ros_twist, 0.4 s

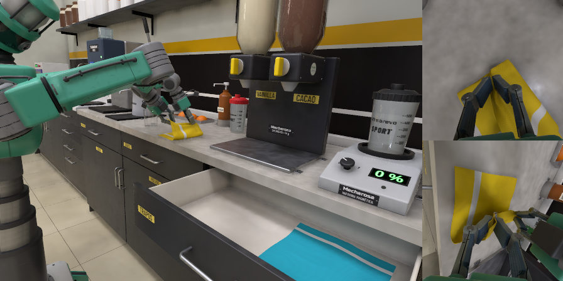R 629 18 974, 67 5 -74, 74 6 67, 3. L 743 11 965, 47 -14 -87, -28 -96 0, 3. Base. Camera 21 -980 1188, 63 74 -25, 77 -64 4

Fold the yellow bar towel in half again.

right_twist: {linear: {x: -0.004, y: 0.108, z: -0.073}, angular: {x: 0.02, y: -0.18, z: 0.00}}
right_gripper: {position: 0.000}
left_twist: {linear: {x: 0.001, y: 0.097, z: -0.069}, angular: {x: 0.01, y: 0.05, z: 0.02}}
left_gripper: {position: 0.000}
cmd_vel: {linear: {x: 0.000, y: 0.000}, angular: {z: 0.000}}
